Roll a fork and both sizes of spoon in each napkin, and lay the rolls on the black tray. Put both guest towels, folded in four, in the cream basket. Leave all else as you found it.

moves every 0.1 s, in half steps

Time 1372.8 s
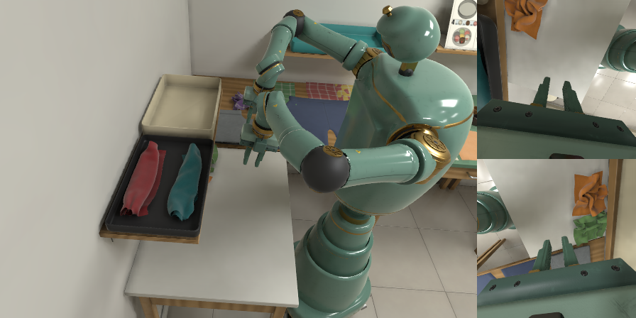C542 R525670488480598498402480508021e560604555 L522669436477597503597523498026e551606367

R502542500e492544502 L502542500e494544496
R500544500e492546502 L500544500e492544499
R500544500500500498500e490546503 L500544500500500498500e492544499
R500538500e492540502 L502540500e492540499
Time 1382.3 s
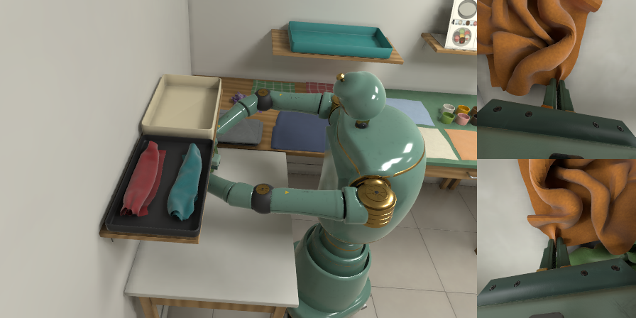C542 R481750497493600498403494524005e539676539 L471749456495599515597508476004e532685414

R518502495 L517500489500494502500
R532498494500496502500 L535498480500492502500
R542496493500494504500 L552496473500492502500e494486400
R552496495500494504500 L564494470500490502500
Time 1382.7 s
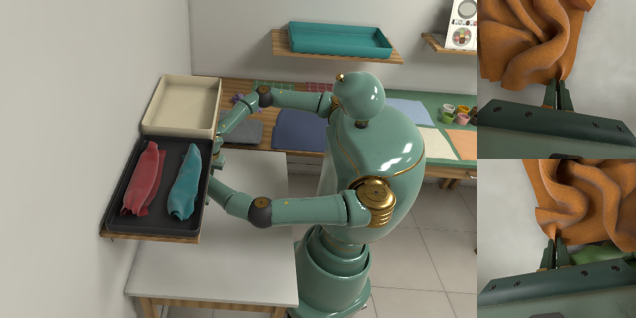C542 R487750496491600498403491522005e540675545 L477749453492599515598511481004e530683398

R558496496498494502500 L572496467498490502500
R560498496498494502500 L574498467498492502500
R562500494498494502500 L572500467498492502500
R560498494498494502500 L572502467498490502500
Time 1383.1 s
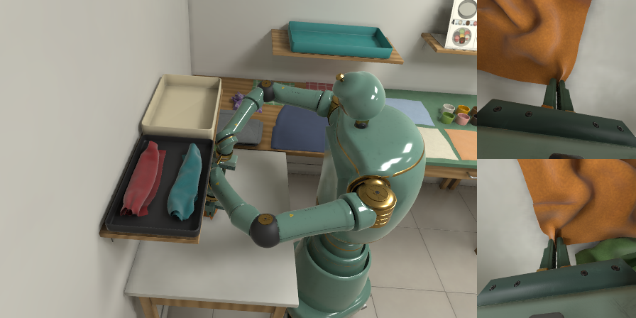C542 R499749495488599496402489518004e543673553 L491748446488598513598514487004e532680381

R558498496498494502500 L574502465498490502500
R556496499498494502500 L572498465498490500500
R558494498498492502500 L572492467498492500500
R558482498496492498500 L570480472498492498500
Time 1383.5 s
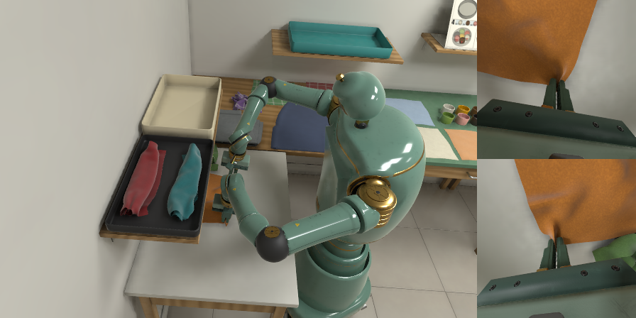C542 R510748495487599495402487514004e546672559 L504748440486598511599515493004e536678369

R556470497496494496500 L568470474500494494500
R556464497496494494500 L567462476501494492500
R554468497494494494500 L563462474502494494500
R542474499496496494500 L551472481500496494500
